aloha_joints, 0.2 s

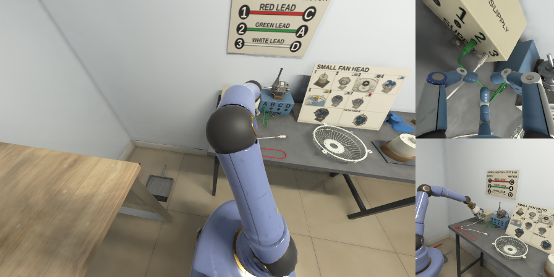R joints -56 34 -63 98 37 27 54, 668 43 880, 64 -15 -75, 16 -93 33, 24, tips 0 -22 133, 17 10 132, -17 10 133. Torso joints 331. Base. Camera 16 164 1351, 64 11 -76, 17 -99 0
[-0.971, 0.600, -1.106, 1.712, 0.646, 0.479, 0.949, 0.17, 0.000, -0.022, 0.133, 0.017, 0.010, 0.132, -0.017, 0.010, 0.133, 0.331, 0.000, 0.000, 0.000]

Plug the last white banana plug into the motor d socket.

[-1.075, 0.723, -1.306, 1.680, 0.606, 0.621, 1.223, 0.16, 0.000, -0.020, 0.133, 0.016, 0.010, 0.132, -0.018, 0.010, 0.133, 0.330, 0.000, 0.000, 0.000]
